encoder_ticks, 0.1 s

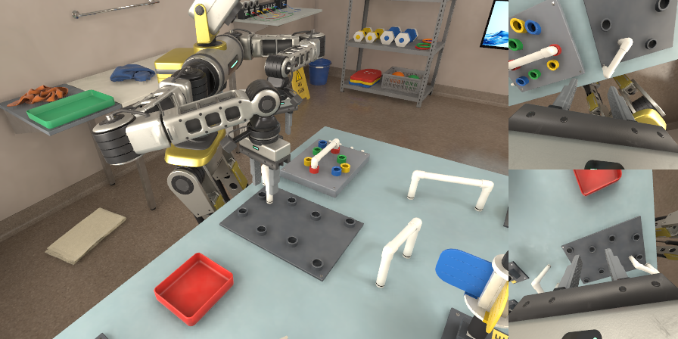R joints 88 99 -75 124 -83 100 -30, 285 -416 232, 0 -1 -100, -83 56 0, 44. L joints 92 -3 -87 107 93 -92 53, 267 -89 196, 0 1 -100, -84 -55 0, 56. Torso joints 416. Base. Camera 409 -1029 690, -20 81 -55, 98 21 -4
3047,3177,1190,3460,1105,3191,1703,44,3097,2014,1056,3265,3104,998,2654,56,416,0,0,2048

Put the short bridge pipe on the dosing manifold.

3046,3177,1188,3460,1104,3188,1703,44,3078,1939,1021,3202,3079,1030,2586,56,417,0,0,2048
